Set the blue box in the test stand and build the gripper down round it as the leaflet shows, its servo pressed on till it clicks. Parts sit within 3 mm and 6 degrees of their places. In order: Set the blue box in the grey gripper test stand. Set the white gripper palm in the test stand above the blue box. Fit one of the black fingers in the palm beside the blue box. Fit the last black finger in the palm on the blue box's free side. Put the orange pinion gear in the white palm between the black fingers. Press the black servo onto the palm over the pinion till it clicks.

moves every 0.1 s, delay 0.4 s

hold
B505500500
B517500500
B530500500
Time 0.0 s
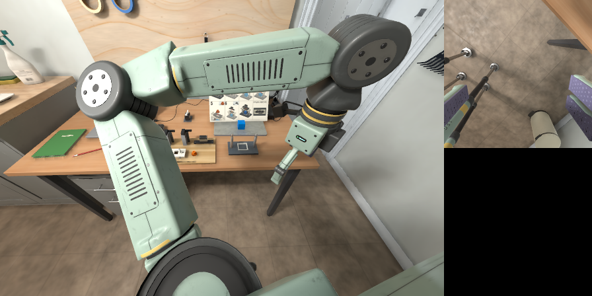C544 R542574309500600504575497566120e454532315

B535500500
B527500500
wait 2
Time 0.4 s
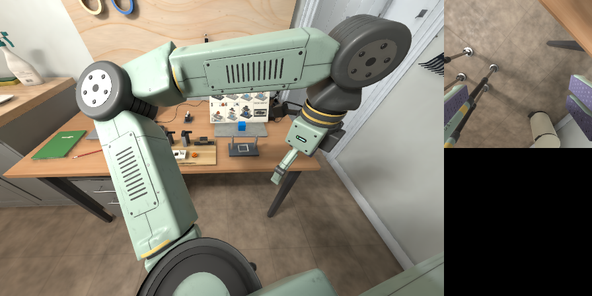C544 R542574309500600505575497566120e454532316

hold
hold
hold
hold
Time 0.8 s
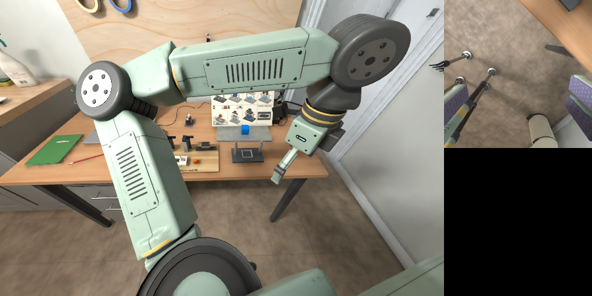C545 R542574309500600504575497566120e454532315

R499503509501502500500
R497506521503504500500
R495511537506507501500
R494515549508509501500e494517507
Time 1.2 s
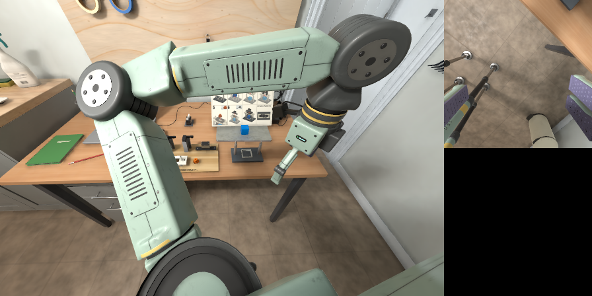C544 R542574309500600504575497566120e454532315

R494517557509510501500e494520508
R493518563510511502500e493521508
R492519564511512502500
R492519564512512503500
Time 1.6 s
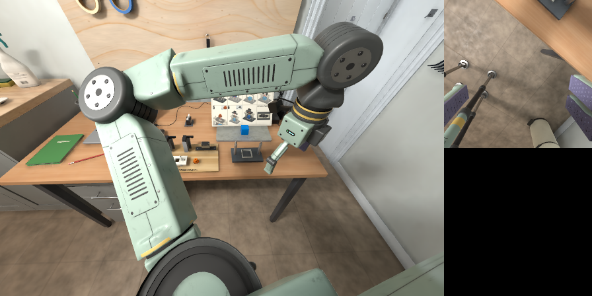C544 R541577320500600510579494561120e453535316

R492519564512512503500
R492518564511512503500
R492519565511512504500
R492519565512511504500
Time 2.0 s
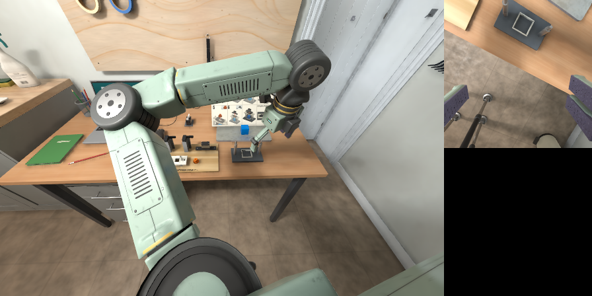C544 R538584345501598522588489546120e451543320

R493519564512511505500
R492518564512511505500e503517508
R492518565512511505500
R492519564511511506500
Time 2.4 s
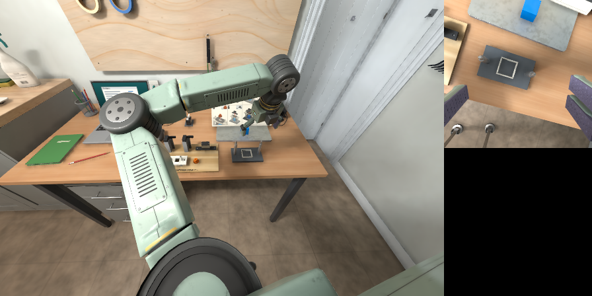C544 R535592371500593536595489529120e450549322

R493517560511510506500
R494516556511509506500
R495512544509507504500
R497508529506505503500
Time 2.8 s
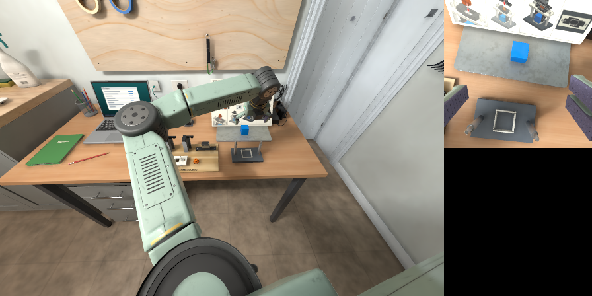C544 R532600397500587549599492513120e452556325

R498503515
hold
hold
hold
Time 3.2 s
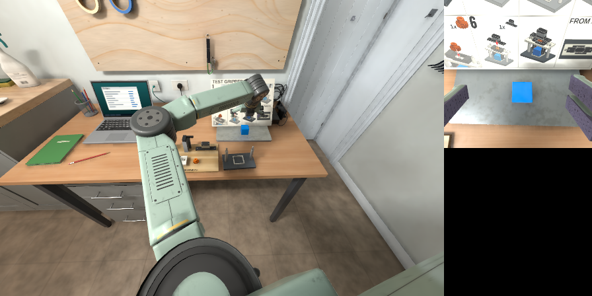C544 R530606418500581559600499501120e456561329

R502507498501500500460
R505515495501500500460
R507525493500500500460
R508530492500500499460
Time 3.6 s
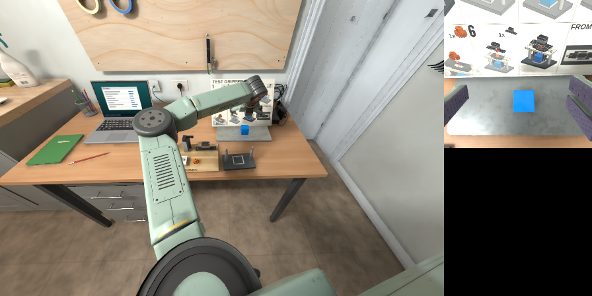C544 R530607420500580560600500500120e457562329

R505532494500500499460
R502531497500500500466
R500524499
R501518499500500500460
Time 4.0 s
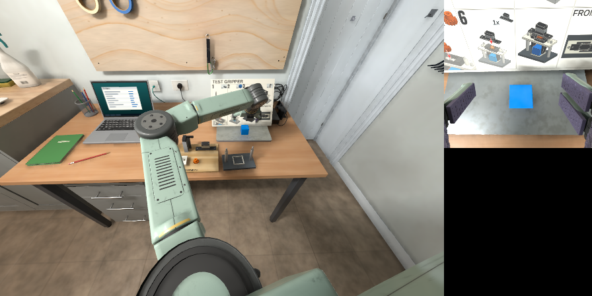C544 R532614418500579561600500500103e457564330

R500509500500499500464
hold
R500501500500500500500
hold
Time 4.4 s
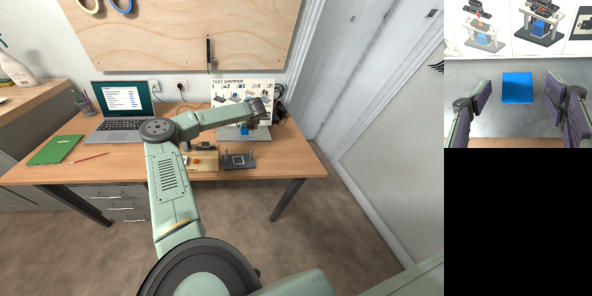C544 R533625417500579561600500500066e457570331

hold
R499490500
R499480496500500500493
R499474478500500500504
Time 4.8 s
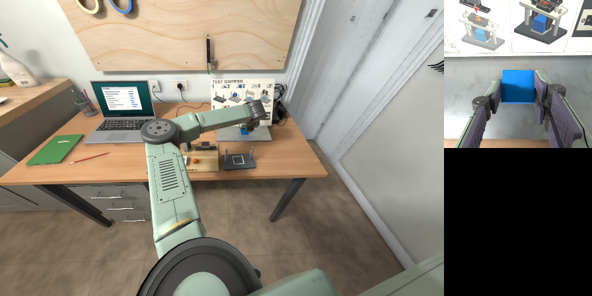C544 R533627417500579561600500500040e457571331

R499477457
R497481441
R496484434499499500500
R496487434
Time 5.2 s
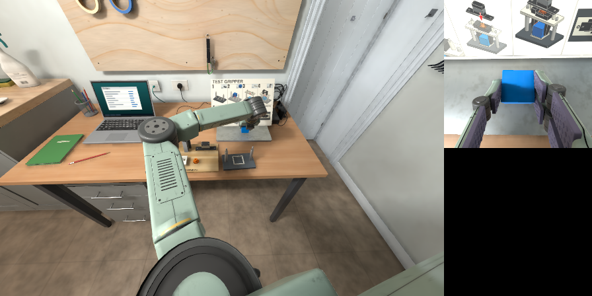C544 R533620413500579561600500500040e455568329

R497489439
R498492452
R498495467499499501500
R499497484
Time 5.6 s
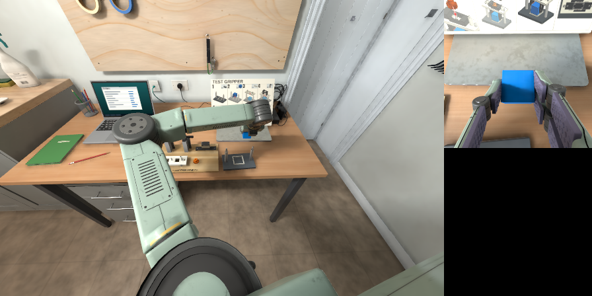C544 R531614392500579561600499500040e447563324

R500499494
hold
hold
R497492502500497499500
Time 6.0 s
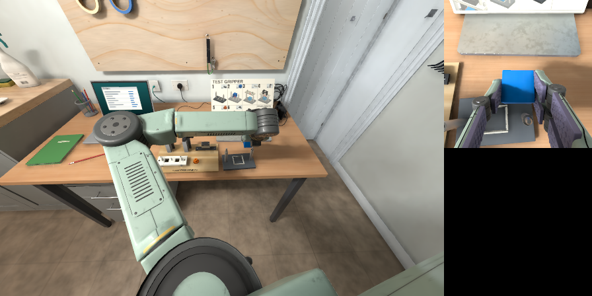C544 R530611374499579561600500501040e442559320

R493486503500495499500
R483486499500495500500
R475493492500496500500
R476502484
R484509479500499500500
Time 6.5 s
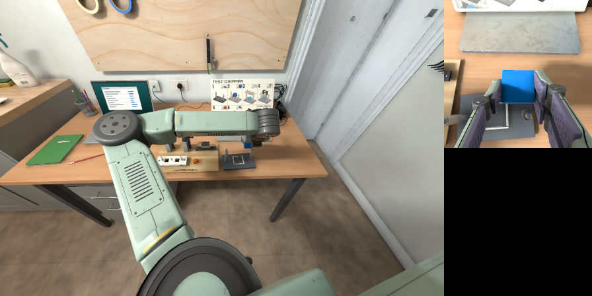C544 R530610374499580561600500503040e442558320

R492513479
R497512481
R500507489
R500502496
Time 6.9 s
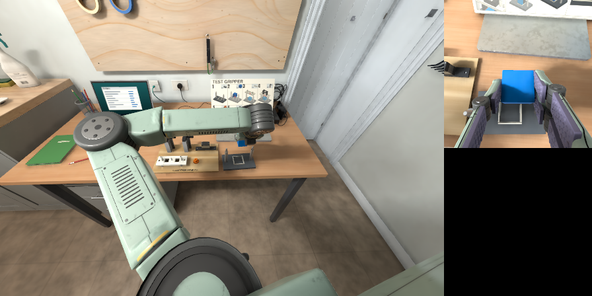C544 R522606371496580561600499508040e436557314

hold
R500500500
R500501500
R501508500
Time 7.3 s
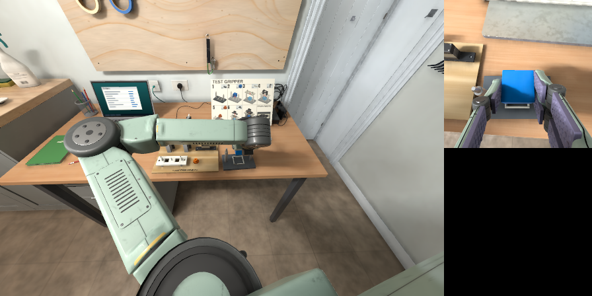C544 R520611364495579561600499508040e433558312

R501515500
R500522500
R500525500
R500524500
R500519500500500501500
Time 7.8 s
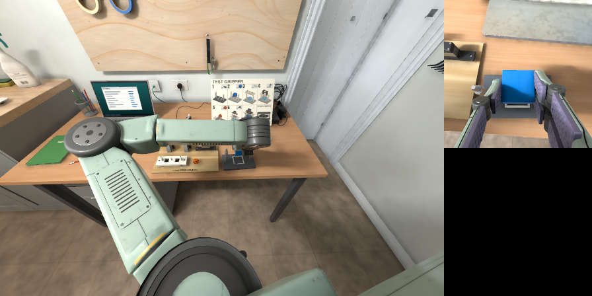C544 R520613364495580560600499509040e433559313

R500514499
R500510500
R500506500
hold
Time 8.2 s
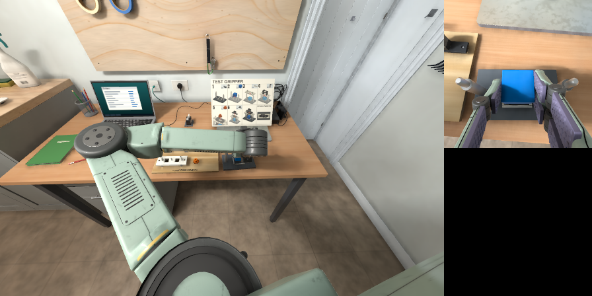C544 R520622364495580560600500509040e434564314

R500501500
Re499496499
hold
hold
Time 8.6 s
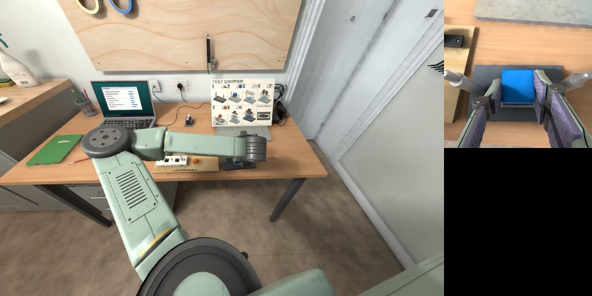C544 R520626364495579561600500509040e434565315

R500500500500500500513
hold
R500499500
R500496500
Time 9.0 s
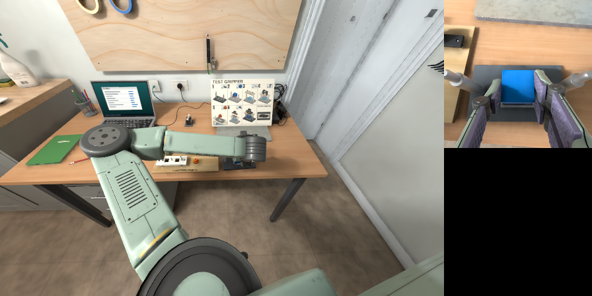C544 R520626364495579561600500509040e434564315

R500488500
R500479501
R500466501
R498456500500499499514
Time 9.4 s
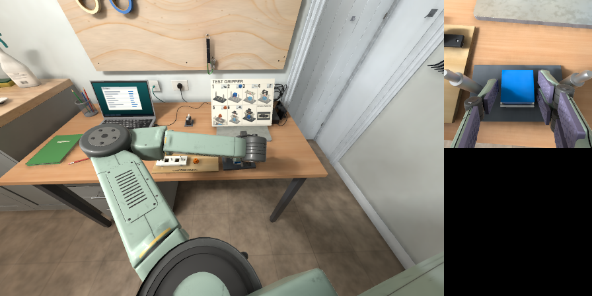C544 R520625363495579561600500509053e434564315

R491451499500495497500
R480456498500490494500
R461476496500481490500
R445499494500474486500
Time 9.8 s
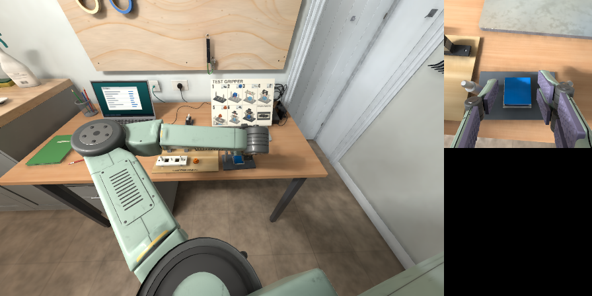C544 R519612364495579561600500509053e433558312

R435513493501469483500
R434517493502467482500
R436518493502467483500
R434518493503467484500
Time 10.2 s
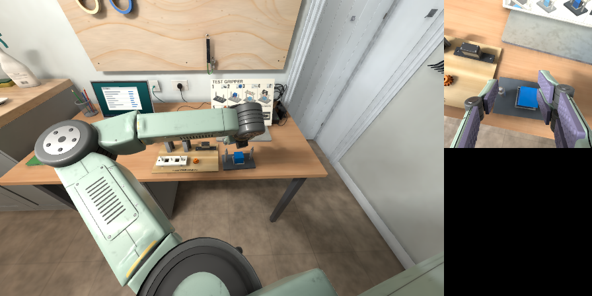C544 R505602362491580559594487532055e424557302

R435517492504468484500
R435518492504468484500
R439517493504469485500
R443515494504471487500
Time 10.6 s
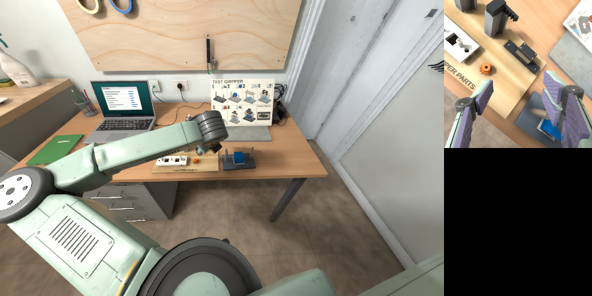C544 R482608360486581556569467565067e412567286

R457511495504478491500
R471508496503485494500
R486504498501492497500
hold
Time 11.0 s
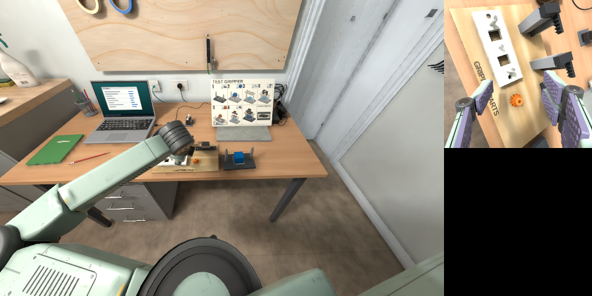C544 R456615357480582553525452584067e405580265

hold
hold
R498503503495500498500
R497506507488500495500
